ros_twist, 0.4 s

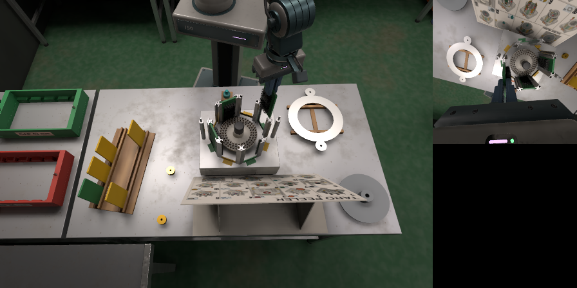R 470 293 289, 0 1 -100, 64 -76 0, 5. Base. Camera 917 294 848, -40 -15 -90, -30 95 -3

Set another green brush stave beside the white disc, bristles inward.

twist: {linear: {x: -0.001, y: -0.002, z: -0.020}, angular: {x: 0.00, y: 0.00, z: 0.00}}
gripper: {position: 0.000}
cmd_vel: {linear: {x: 0.000, y: 0.000}, angular: {z: 0.000}}
